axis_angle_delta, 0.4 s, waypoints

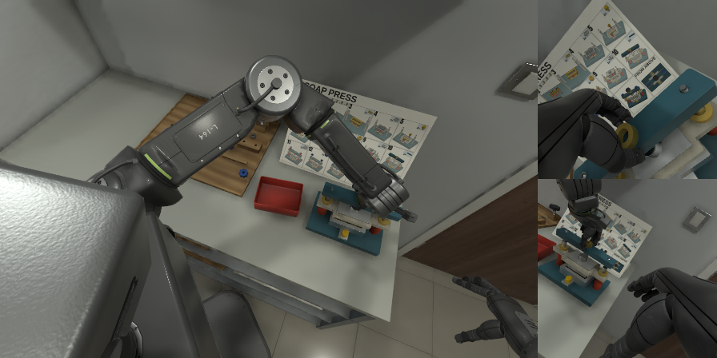R 543 -189 250, -10 26 -96, 72 68 12, 81, tips 13 -10 103, 18 89 104, 3 90 105, -11 90 102, -24 88 86. L 589 98 163, -3 2 -100, -76 -64 1, 30, tips 12 -19 104, 20 -61 105, 4 -61 106, -8 -36 47, -18 -35 43. Base. Camera 187 -57 753, 29 47 -83, 88 -47 4

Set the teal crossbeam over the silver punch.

right position: -0.1 -0.1 0.0; thumb: 0.0 0.0 0.0
left position: -0.1 0.0 -0.9; rotation: -0.50 -0.87 -0.03 0.2; gripper: 1.5; thumb: 0.5 -3.7 -1.7; index: -0.2 2.2 -0.7; middle: 0.0 2.0 -0.9; ring: 0.0 0.0 0.0; little: 0.1 0.1 0.1
base: 0.0 0.0 0.0
